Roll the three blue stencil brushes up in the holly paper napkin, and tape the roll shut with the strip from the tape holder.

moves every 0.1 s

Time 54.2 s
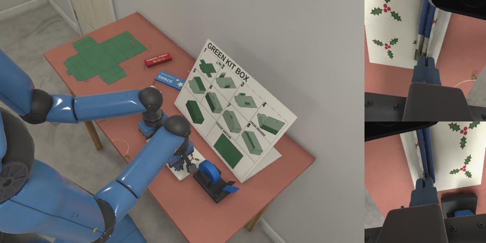C554 R500722363500600500578500563002e454657297 L480722388500600500422500437002e401656376

hold
hold
L500500500500500500514
L500500500500500500510
hold
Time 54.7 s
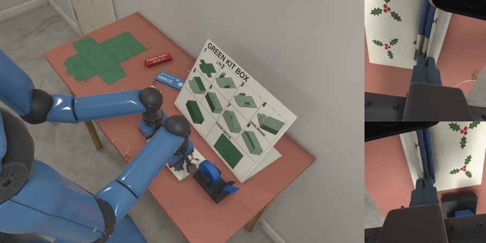C554 R500722363500600500578500563002e454657297 L480722388500600500422500437004e401656376

L500499500
hold
hold
hold
hold
hold
hold
hold
hold
L500500500
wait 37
L500500500500500500512
L500499500
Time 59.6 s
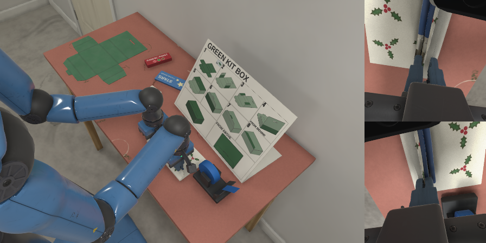C554 R500722363500600500578500563002e454657297 L480722388500600500422500437012e401656376

hold
hold
hold
hold
L500500500500500500506
hold
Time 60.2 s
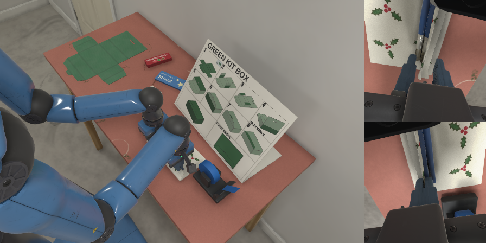C554 R500722363500600500578500563002e454657297 L480722388500600500422499437030e401656376

L500499500500500500508
hold
L501500501500500500510
L502500502
L503500503500500500510
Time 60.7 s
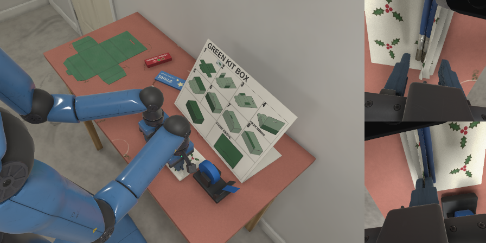C554 R500722363500600500578500563002e454657297 L481722389500600500422499437048e402656376

L504501503
L504502503
L504502503
L503502503
L503502502
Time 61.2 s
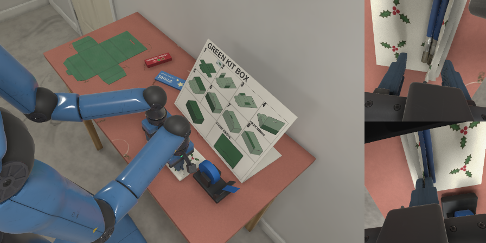C554 R500722363500600500578500563002e454657297 L483723391499600500422499437058e404655377

L502501501500500500505
L501500501
hold
hold
L500500500500500500505
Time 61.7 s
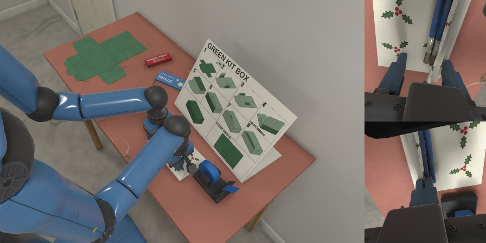C554 R500722363500600500578500563002e454657297 L483723391499600500422499437058e405655377

L500500500500500500505
L500500500500500499505
L499500499500500500497
hold
L500499500
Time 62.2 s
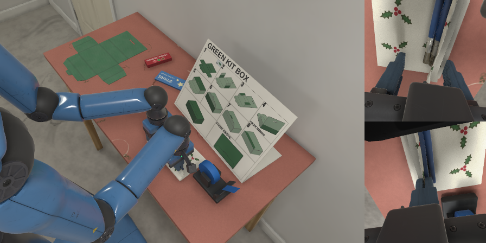C554 R500722363500600500578500563002e454657297 L483723391499600500422499437063e405655377

hold
hold
hold
R500500500500500500514
R500500501500500500510
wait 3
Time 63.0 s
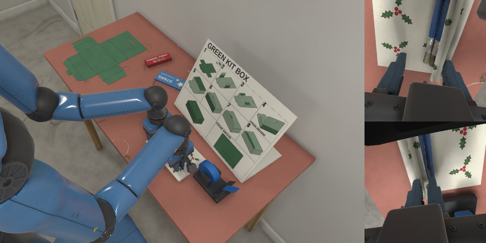C554 R500722363500600500578500563012e454657297 L483723391499600500422499437060e405655377

hold
R500500500500500500512
hold
R500500499
hold
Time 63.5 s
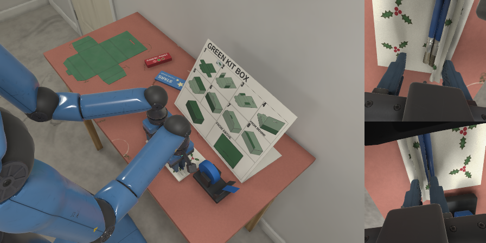C554 R500722363500600500578500563024e454657297 L483723391499600500422499437060e405655377

R500500500
hold
R500500500500500500508
R500499500
R500499500500500500510
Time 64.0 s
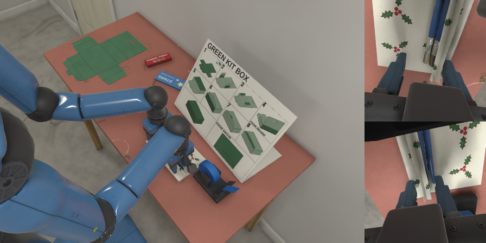C554 R500722363500600500578500563032e454657297 L483723391499600500422499437060e405655377

R501499501
R502500502500500500510
R503500503
R503500503500500500508
R504501503
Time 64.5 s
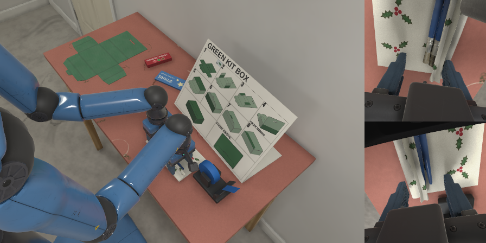C554 R501722364500600500578500563060e455657298 L483723391499600500422499437060e405655377

R504502503
R504502503
R503501503
R502501503
R502501502
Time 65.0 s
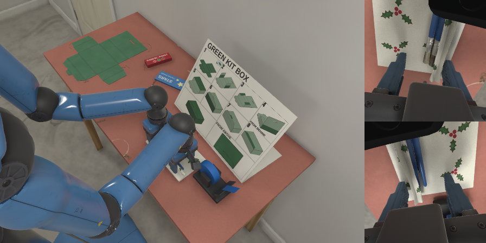C554 R503723365500600500578500563060e457656301 L483723391499600500422499437060e405655377

hold
hold
R499498499500500499496 L499498499501500499496
R497497498501500499500 L498497498501500498500
R496497497502500498500 L497496497501500498500
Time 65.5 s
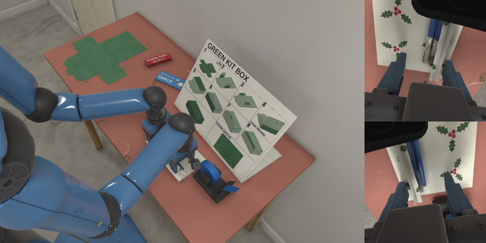C554 R503723366501600501578499563056e456657300 L483723391501600500422501437060e404655377

R495497496502500498496 L496496497502500498500
R494498495502500498500 L495497496503500497496
R495499496502500497496 L495499496502500497500
R495500496502500497500 L495500496502500498496
R496501497502500497496 L495500496502500498500
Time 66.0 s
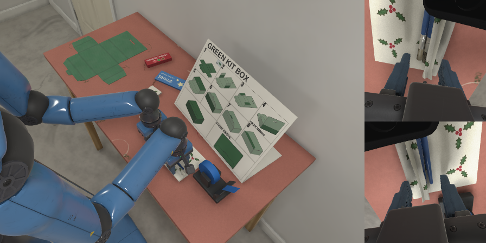C554 R501722363506600505578492562048e452657294 L480721389505600505422507437048e398656375

R496502497 L496500496502500498496
R497501497501500499496 L497500497501500498500
L498500499500500499496
R499500499500500500496
L500500500500500500496
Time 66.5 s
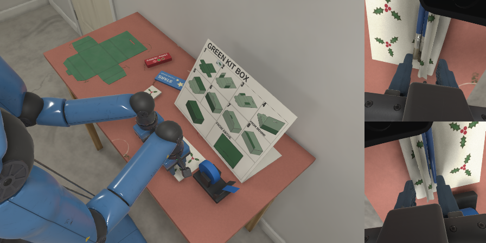C554 R499723362508599506578490562036e450658292 L479722387508599506422510438040e395657374

R500500500500500500496
L500500500500500500496
R500500500500500500496
L500500500500500500496
R500499500500500500496
